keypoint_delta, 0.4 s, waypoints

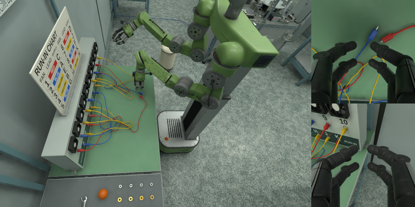R -218 723 1044, -76 56 -34, -40 1 92, 15, tips 18 -16 147, 18 15 147, -18 16 146, -18 -16 147. L -29 874 741, -6 100 -5, 21 -3 -98, 22, tips 18 19 147, 18 -19 147, -18 -19 147, -18 19 147. Base. Camera 941, 9 82 56, 99 -11 0

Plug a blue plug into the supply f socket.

R500500500501500496498500505t500500500i500500500m500500500r500500500 L510521478520501501565499499i500500500m500500500r500500500 B500500500
